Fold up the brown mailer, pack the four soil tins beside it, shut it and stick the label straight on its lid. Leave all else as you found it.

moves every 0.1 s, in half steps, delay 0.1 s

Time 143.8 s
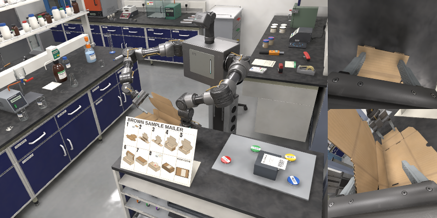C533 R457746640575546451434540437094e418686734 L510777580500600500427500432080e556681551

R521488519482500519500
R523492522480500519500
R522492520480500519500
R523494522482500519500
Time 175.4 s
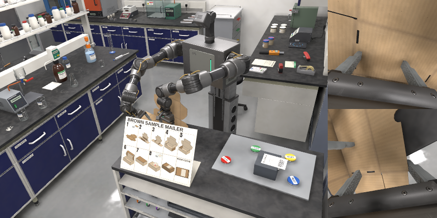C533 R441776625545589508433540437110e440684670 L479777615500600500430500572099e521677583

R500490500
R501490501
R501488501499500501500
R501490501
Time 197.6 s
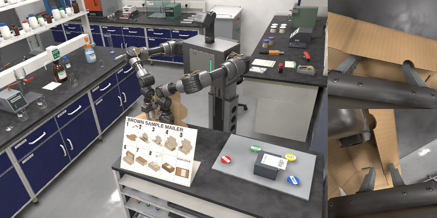C533 R452768636499600499428499431034e430669685 L479777615500600500431500572099e521677583

R494496495
R494498495
R494498495
R493496493
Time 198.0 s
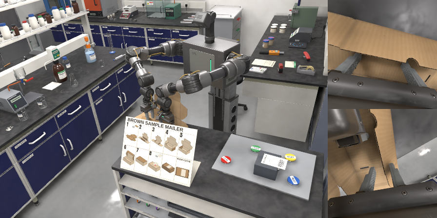C533 R451767635499600500428499431034e430668684 L479777615500600500431500572099e521677583

R493496493
R493496493
R493498493
R493498493
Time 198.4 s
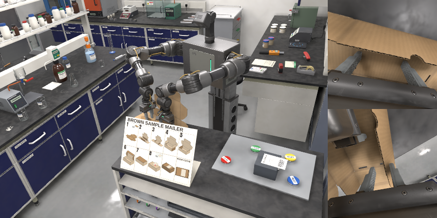C533 R449766634499600500428499431034e431667684 L479777615500600500431500572099e521677583

R493498493
R493498493500500500505
R493498493
R494498495500500500504
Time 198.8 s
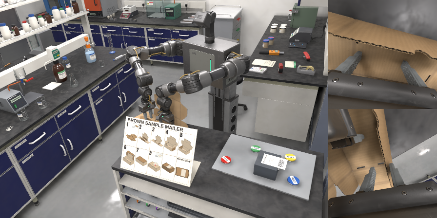C533 R448765633499600500428499431039e431667684 L479777615500600500431500572099e521677583

hold
R497500497500500500505
hold
R497500497500500500503
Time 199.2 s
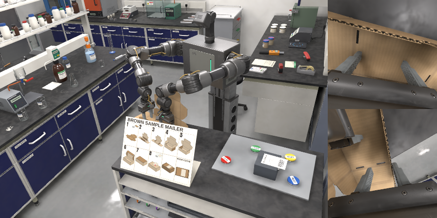C533 R447765632499600500428499431049e431667683 L479777615500600500431500572099e521677583

hold
R499502499500500500503
hold
R499502499501500499504
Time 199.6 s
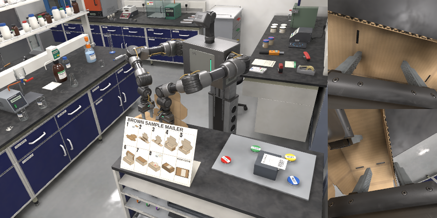C533 R447765632499600499428499431055e431667683 L479777615500600500431500572099e521677583

hold
R497502497500500500503
hold
R499504499500500500503
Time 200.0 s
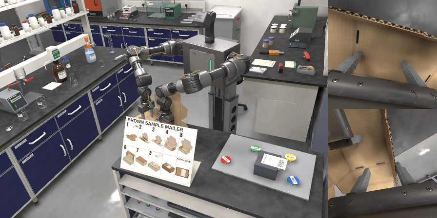C533 R447765632499600500428499431062e431667683 L479777615500600500431500572099e521677583

R499504499499500499500
R497504497499500499503
R497502497499500499500
R497502497499500499504
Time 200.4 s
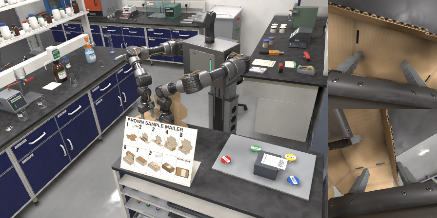C533 R447765632499600499428499431068e431667684 L479777615500600500431500572099e521677583

R497502497
R497504497500500497503
R497504497498500496500
R497502497497500497504
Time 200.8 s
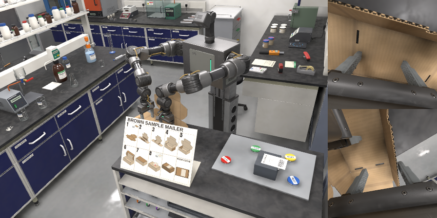C533 R447765631500600498428499431075e431668684 L479777615500600500431500572099e521677583

R497502497499500499500
R497502497500500497500
hold
hold
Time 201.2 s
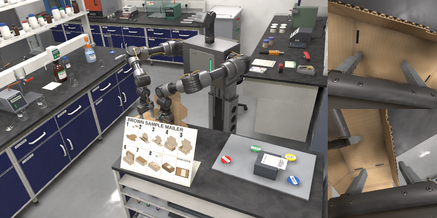C533 R447766631502600497428500431079e430668685 L479777615500600500431500572099e521677583

hold
R494502500498500496500
R492504503494500495503
R488506508491500492500
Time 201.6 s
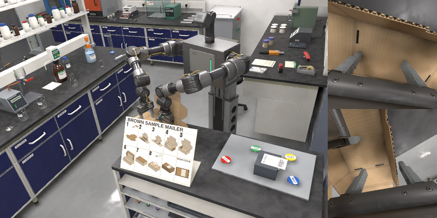C533 R446766631503600497428500431079e429668686 L479777615500600500431500572099e521677583

R483506512487500488496
R478506515482500484500
R475510518479500481496
R477512516478500480496
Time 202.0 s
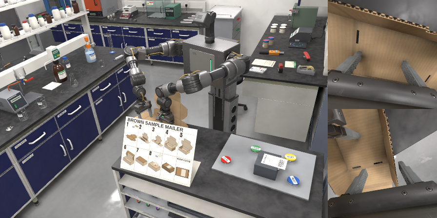C533 R443767633511599488428500431078e424671696 L479777615500600500431500572099e521677583

R479512514478500480500
R482510511478500480500
R485512510478500480496
R488512510478500480500e489528558
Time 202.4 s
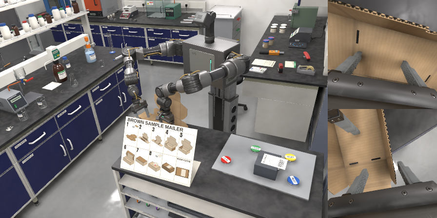C533 R439769637525593473428499431074e419678712 L479777615500600500431500572099e521677583

R489512509479500478500
R489510506479500478500
R490512507478500480497
R490510507481500482500
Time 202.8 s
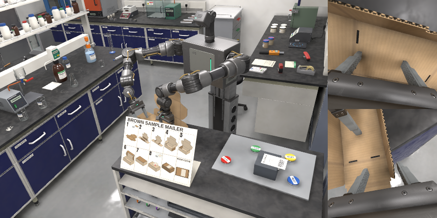C533 R437771639538583459428500431070e418684723 L479777615500600500431500572099e521677583

R490508507484500485500
R492506503488500489500
R496504502491500492500
hold
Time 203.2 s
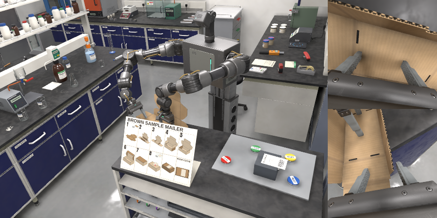C533 R436772640547573450428499431067e418690729 L479777615500600500431500572099e521677583

R497502500
hold
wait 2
R500502500
hold
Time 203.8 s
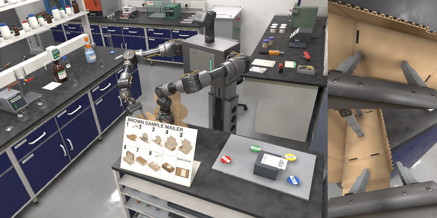C533 R435772641548571449428499431067e418691730 L479777615500600500431500572099e521677583

R503502503
R504502504
R506502505
R509502505
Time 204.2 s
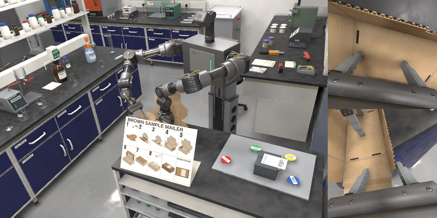C533 R436773641548571449428499431067e418691731 L479777615500600500431500572099e521677583

R509502505
R507502507
R507500507
R507500507
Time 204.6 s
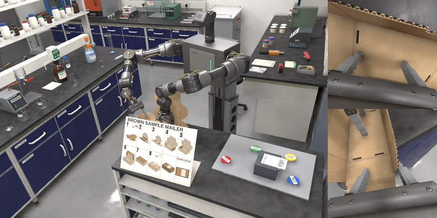C533 R438773643548571449428499431067e418691733 L479777615500600500431500572099e521677583

R509500505
R507500504
R510500504
R510500504
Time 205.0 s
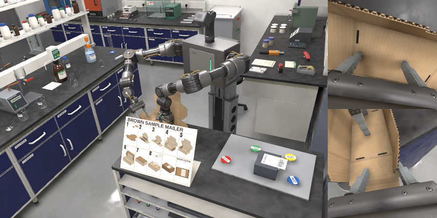C533 R440772644548571449428499431067e418691735 L479777615500600500431500572099e521677583

R511500502
R510500501
R511500500
R511500500
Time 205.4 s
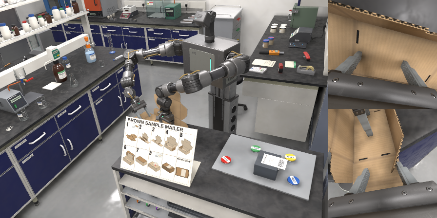C533 R442772645548571449428499431067e419691736 L479777615500600500431500572099e521677583

R511498500
R513498498
R511500497
R510500495
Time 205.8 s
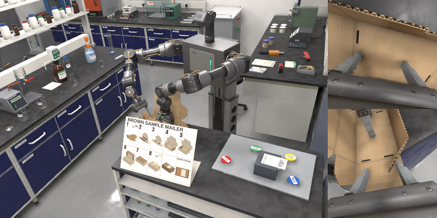C533 R445772645548571449428499431067e419691737 L479777615500600500431500572099e521677583

R511500494
R511500494
R511502494
R510502493
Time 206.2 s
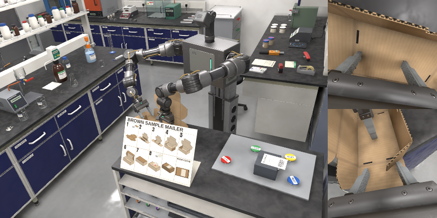C533 R447771644548571449428499431067e419691736 L479777615500600500431500572099e521677583

R510502493
R510500493
R510502493
R510502490
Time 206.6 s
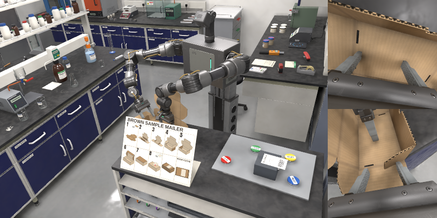C533 R449771643548571449428499431067e419692735 L479777615500600500431500572099e521677583

R508502488
R507500490
R507500490
R508502491
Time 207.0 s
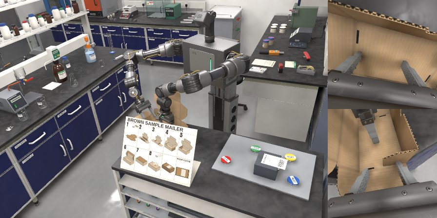C533 R451771642548571449428499431067e419692734 L479777615500600500431500572099e521677583

R510502490
R510502490
R508502488
R507502490
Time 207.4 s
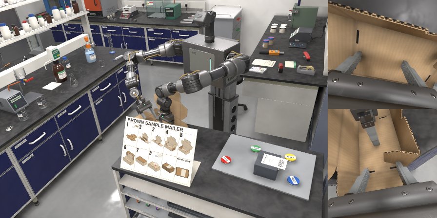C533 R453772640548571449428499431067e419693732 L479777615500600500431500572099e521677583

R507502490
R505502491
R504502493
R503502494
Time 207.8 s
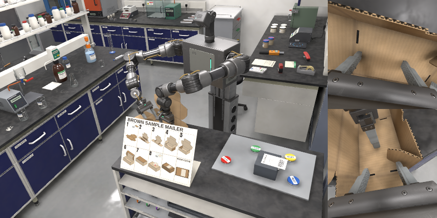C533 R454772638548571449428499431067e419694731 L479777615500600500431500572099e521677583

hold
hold
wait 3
R496502502
R492502506e499492504
